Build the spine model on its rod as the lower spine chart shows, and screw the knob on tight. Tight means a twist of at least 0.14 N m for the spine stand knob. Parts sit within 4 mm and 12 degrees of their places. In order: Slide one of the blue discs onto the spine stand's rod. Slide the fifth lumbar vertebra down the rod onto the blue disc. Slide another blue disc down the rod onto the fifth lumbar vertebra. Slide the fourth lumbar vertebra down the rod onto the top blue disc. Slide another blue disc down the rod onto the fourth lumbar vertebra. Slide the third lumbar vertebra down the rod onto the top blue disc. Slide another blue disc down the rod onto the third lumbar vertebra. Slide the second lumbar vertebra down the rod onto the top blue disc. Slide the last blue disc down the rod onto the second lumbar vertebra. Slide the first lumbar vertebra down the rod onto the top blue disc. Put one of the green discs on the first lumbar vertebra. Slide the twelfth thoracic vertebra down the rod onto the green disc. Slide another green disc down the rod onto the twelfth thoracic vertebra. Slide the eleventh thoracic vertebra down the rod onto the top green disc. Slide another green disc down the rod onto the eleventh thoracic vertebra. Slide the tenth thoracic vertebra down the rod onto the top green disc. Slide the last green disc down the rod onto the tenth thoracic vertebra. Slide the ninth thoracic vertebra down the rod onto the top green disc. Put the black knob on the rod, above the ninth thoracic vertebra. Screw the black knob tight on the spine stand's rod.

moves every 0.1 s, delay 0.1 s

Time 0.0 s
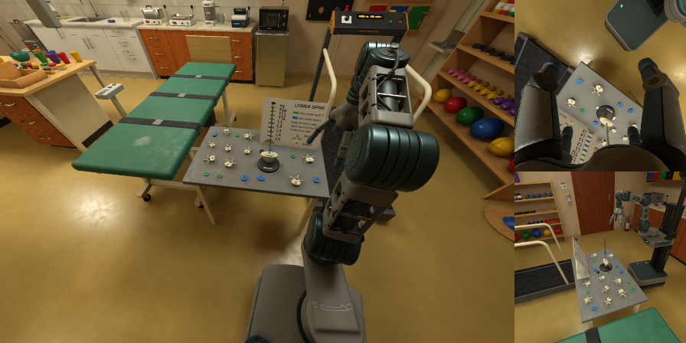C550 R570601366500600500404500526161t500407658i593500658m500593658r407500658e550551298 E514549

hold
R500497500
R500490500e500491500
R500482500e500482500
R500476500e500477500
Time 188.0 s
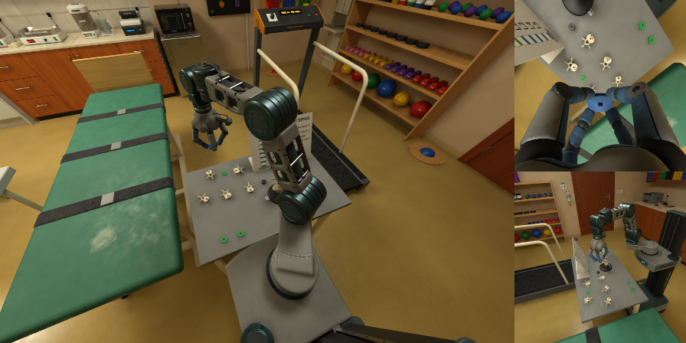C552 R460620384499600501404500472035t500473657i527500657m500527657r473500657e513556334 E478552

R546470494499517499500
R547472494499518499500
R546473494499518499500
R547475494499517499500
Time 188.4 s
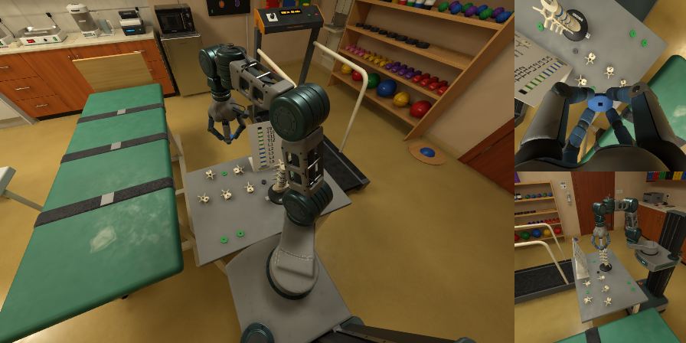C552 R476609382500600501400500494035t500473657i527500657m500527657r473500657e526552327 E478552

R547478494499517499500
R550480495500517500500
R553480495500517500500
R554482496499517500500
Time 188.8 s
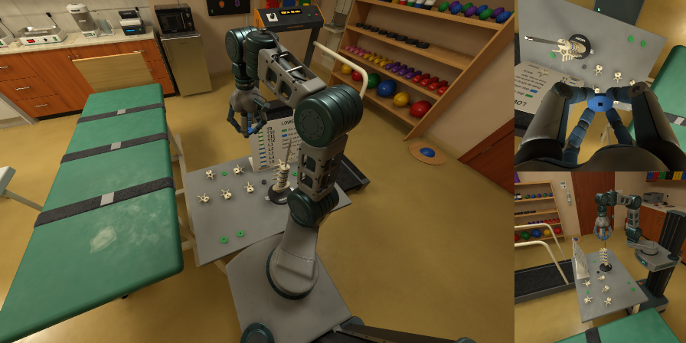C552 R500599379499600501402499522035t500473657i527500657m500527657r473500657e537550319 E478552

R553486496499516499500e524499487
R551491498499514499500
R551497500500510499500
R545511503500506500500m499484493
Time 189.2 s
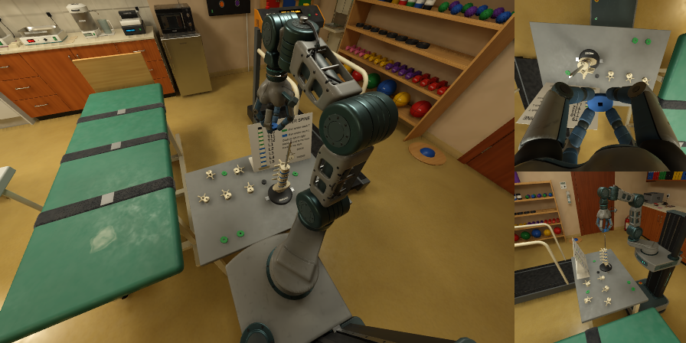C552 R519595377499600500408499540035t500473657i527500657m500527657r473500657e546549313 E478552

R537523504m499484493
R525529502m499484493
R512528500m499484493
R503521499m499484493
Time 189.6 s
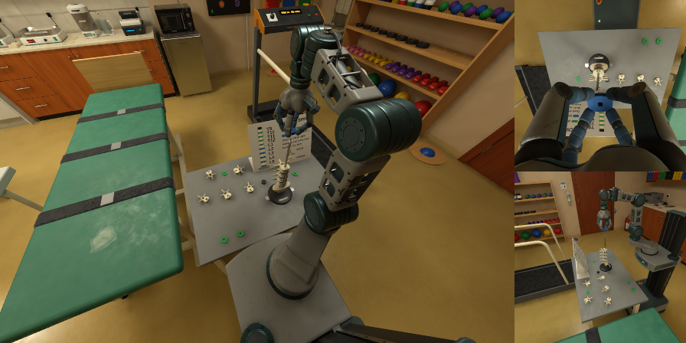C552 R532605378500600500410500543035t500473657i527500657m500527657r473500657e551549309 E478552

R501513500500500500500m499484493
Rm498484493
R500501500m498484493
Rm498484493
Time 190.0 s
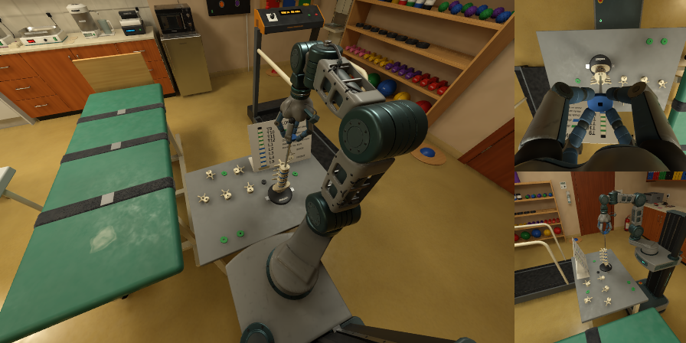C552 R533609378500600500410500543035t500473657i527500657m500527657r473500657e551549308 E478552

Rm498484493
Rm498484493
Rm498484493
Rm498484493
Rm498484493
Rm498484493
R500501500500499500500m498484493
R499502500500498500500m498484493
R499502500m498484493
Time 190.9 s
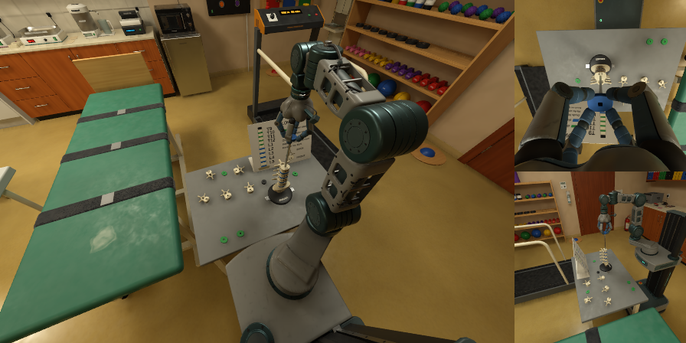C552 R533609378500600500409500542035t500473657i527500657m500527657r473500657e551549308 E478552

R500502500500499500500m498484493
R500502500m498484493
R500502500i487499495m498484493
R500502500m498484493
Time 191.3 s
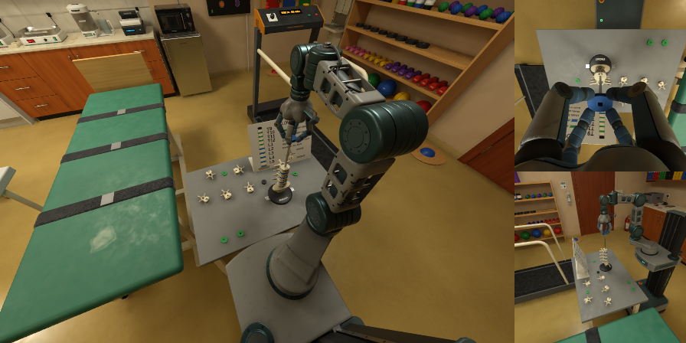C552 R533610378500600500409500541035t500473657i527500657m500527657r473500657e551549308 E478552

R500502500m498484493
R501502500m498484493
R500502500i487499495m498484493r516499493
R500502500i487499495m498484493r516499493
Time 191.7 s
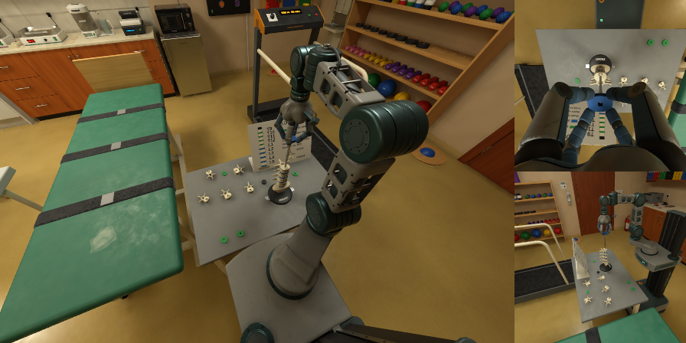C552 R533611378500600500409500541035t500473657i527500657m500527657r473500657e551549308 E478552

R500502500i487499495m498484493r516499493
R500502500m498484493r516499493
Rm498484493r516499493
Rm498484493r516499493
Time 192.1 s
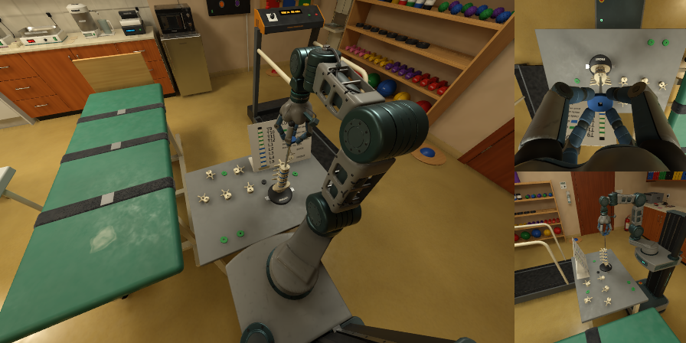C552 R533612378500600500409500541035t500473657i527500657m500527657r473500657e552549308 E478552

Ri487499495m498484493r516499493
Ri487499495m498484493r516499493
Ri487499495m498484493r516499493
R500501500i487499495m498484493r516499493
R500502500i487499495m498484493r516499493
R500503500i487499495m498484493r516499493
R500504500i487499495m498484493r516499493
R500504500i487499495m498484493r516499493
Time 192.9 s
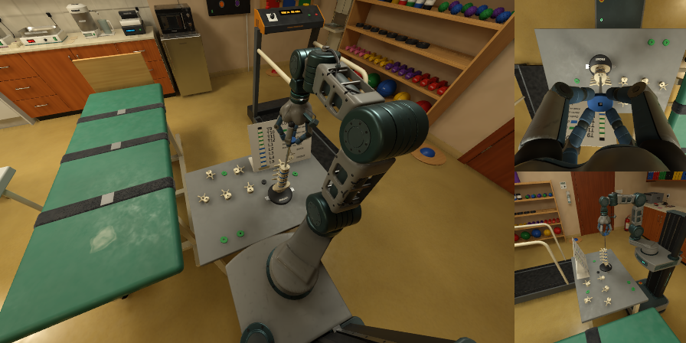C552 R533613378500600500409500541035t500473657i527500657m500527657r473500657e552549308 E478552

R500504500i487499495m498484493r516499493
R500503500i487499495m498484493r516499493
R500504500i487499495m498484493r516499493
R500504500i487499495m498484493r516499493
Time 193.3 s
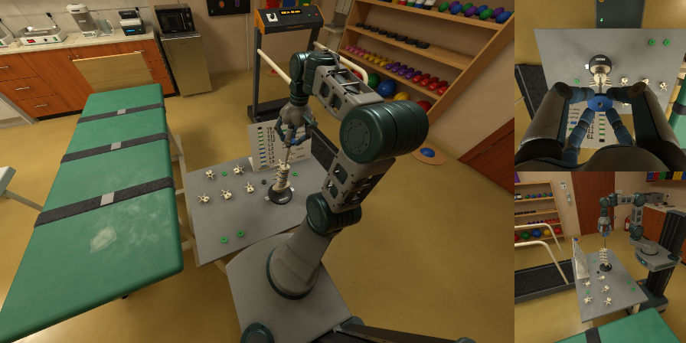C552 R533614378500600500409500541035t500473657i527500657m500527657r473500657e552549308 E478552

R500504500i487499495m498484493r516499493
R500504500i487499495m498484493r516499493
R500504500i487499495m498484493r516499493
R500504500i487499495m498484493r516499493
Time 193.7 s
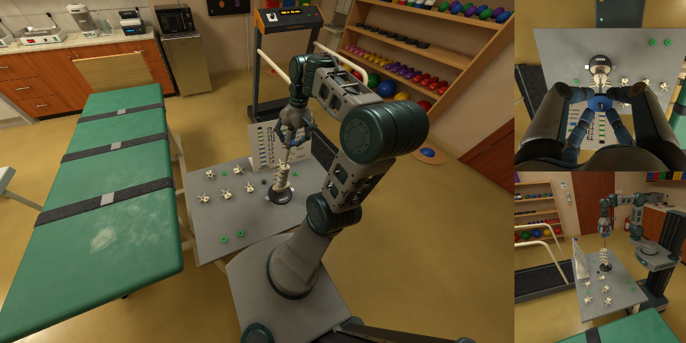C552 R533616378500600500409500541035t500473657i527500657m500527657r473500657e552549308 E478552

R500503500i487499495m498484493r516499493
R500502500i487499495m497484493r516499493
Ri487499495m497484493r516499493
Ri487499495m497484493r516499493
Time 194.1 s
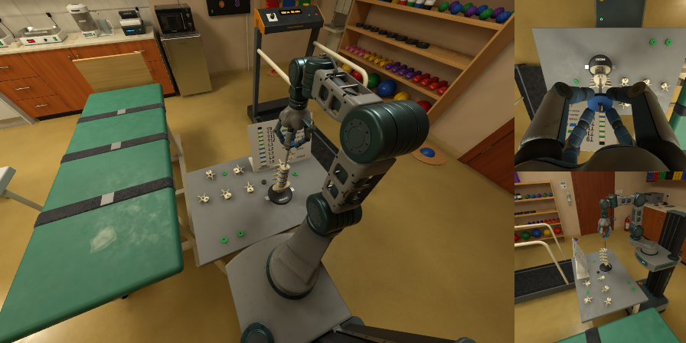C552 R533617378500600500409500541035t500473657i527500657m500527657r473500657e552549308 E478552

Ri487499495m497484493r516499493
Ri487499495m497484493r516499493
R500501500i487499495m497484493r516499493
R500503500i487499495m497484493r516499493
R500507500i487499495m497484493r516499493
R500511500i487499495m497484493r516499493
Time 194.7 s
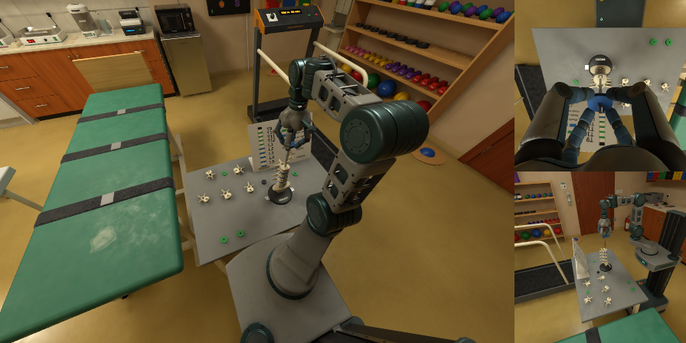C552 R533619378500600500409500541035t500473657i527500657m500527657r473500657e552549309 E478552

R500514500i487499495m497484493r516499493
R500516499i487499495m497484493r516499493
R499517499i487499495m497484493r516499493
R499518500i487499495m497485493r516499493
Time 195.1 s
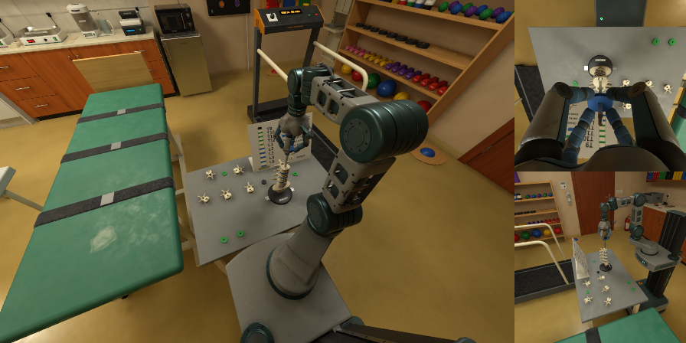C552 R533625378500600500409500541035t500473657i527500657m500527657r473500657e552550309 E478552

R500517500i487499495m497485493r516499493
R501514500i487499495m497485494r516499493
R500510500i487499495m497485494r516499493
R500507500i487499495m497485494r516499493
